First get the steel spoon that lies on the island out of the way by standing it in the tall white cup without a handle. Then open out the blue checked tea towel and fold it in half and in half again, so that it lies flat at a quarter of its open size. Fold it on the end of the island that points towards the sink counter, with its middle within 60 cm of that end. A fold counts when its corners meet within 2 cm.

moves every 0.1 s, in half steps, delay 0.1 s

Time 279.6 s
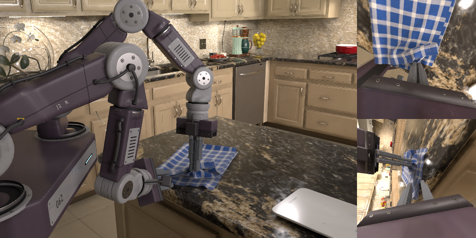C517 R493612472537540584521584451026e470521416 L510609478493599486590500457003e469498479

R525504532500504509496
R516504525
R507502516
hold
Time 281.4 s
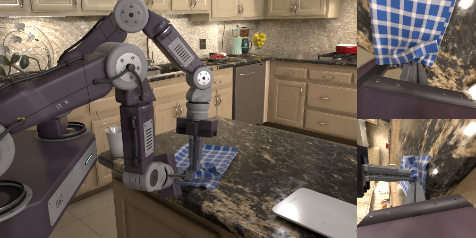C517 R503614479537542583518584449002e470522417 L510609478493599486590500457003e469498479

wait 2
L502498497500500500507
L506498494500500500513
L506496494
L503492495
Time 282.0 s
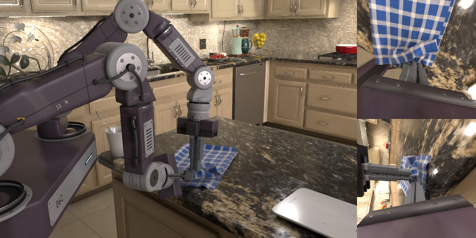C517 R503614479537542583518584449002e470522417 L511609478493599486590500457016e469498479

L504482497
L506472501503500499500
L514462508506500497500
L524458515510500494500
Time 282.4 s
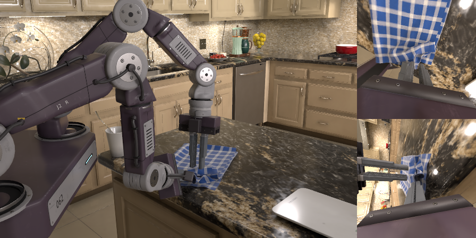C517 R503614479537542583518584449002e470522417 L512605478493599487590500457016e468496478

L534464521513500493500
L533476523512500495500
L522488514508500498500
hold
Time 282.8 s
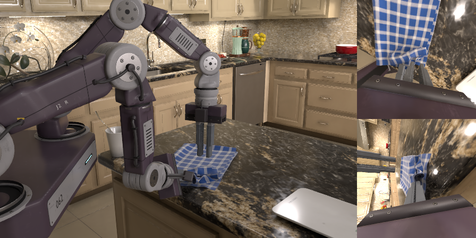C517 R503614479537542583518584449002e470522417 L519598483497600495590500457016e468496478

hold
L497496498
hold
hold
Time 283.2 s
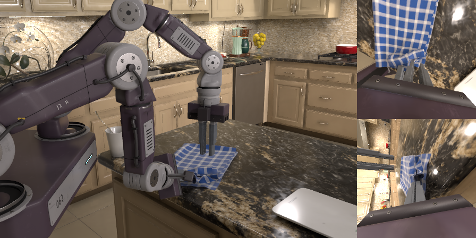C517 R503614479537542583518584449002e470522417 L520598483497600496590500457016e468496478

hold
L497500496
hold
hold
hold
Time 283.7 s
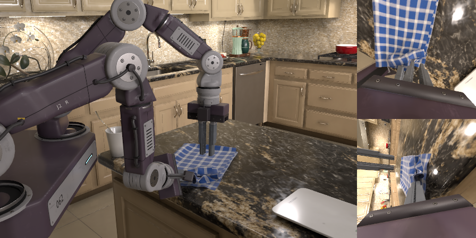C517 R503614479537542583518584449002e470522417 L519598483497600496590500457016e468496478

R498500499499500497500
R498504499500498496510
R498502499501498494505
R498498499500498496500
hold
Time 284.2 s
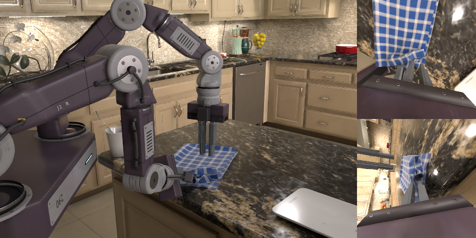C517 R503615479537541583521584449008e471524417 L519598483497600496590500457016e468496478

hold
R498498499
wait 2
R501498498
R506498497499500497500
R513498493498498495500
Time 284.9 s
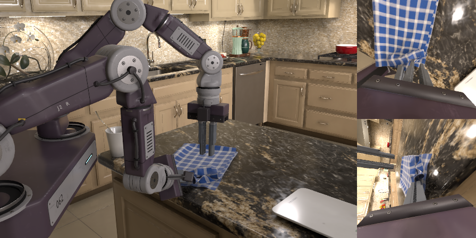C517 R503614479537541583522583449004e471524417 L519598483497600496590500457016e468496478

R517498491
R519498490499498497500
R521498491497498496500
R519498490497498496500
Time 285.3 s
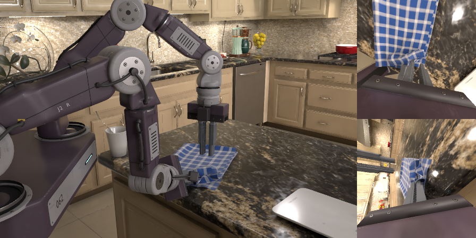C517 R507614478537541584525582449004e473524414 L519598483497600496590500457016e468496478

R511498492
hold
R498498499
hold
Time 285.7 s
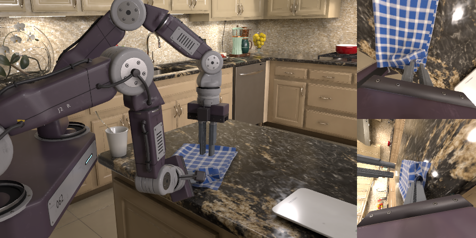C517 R510614477537541583526581448004e474524413 L519598483497600496590500457016e468496478

R499498497
R507498495
R515498494501500498500
R518498492499500497500
R521498491499500497500
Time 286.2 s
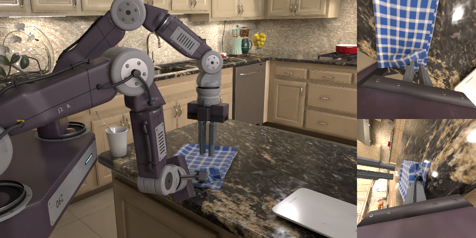C517 R512615476537541584527581448004e475525412 L519598483497600496590500457016e468496478

R521498491
R518498492
hold
R502498497
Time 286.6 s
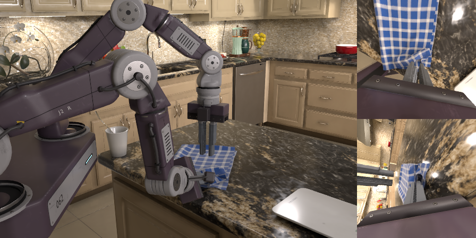C517 R516615475537541583528581448004e476525410 L519598483497600496590500457016e468496478

hold
hold
hold
hold
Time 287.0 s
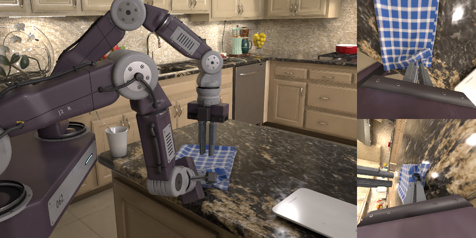C517 R517615475537541583528581448004e476525410 L519598483497600496590500457016e468496478

hold
L471502502
L445510508
L429524504
L423538494
L425548483
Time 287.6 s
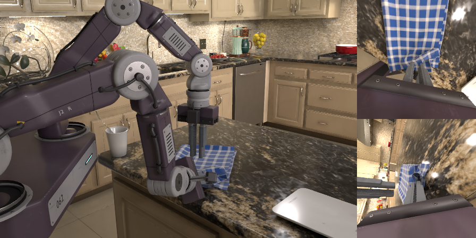C517 R516614475537541583528581448004e476525410 L508603484498600495590500457016e462492478

L433552476
L451552477
L469548483
L485538490
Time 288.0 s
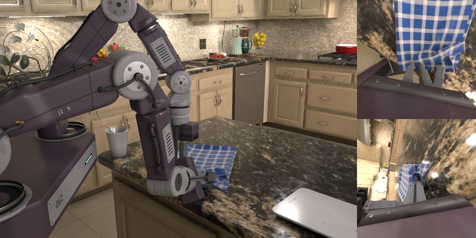C517 R517615475537541583528581448004e476525410 L496614480498600496590500457016e464493477

L494528494
L497518496
L497512496
hold
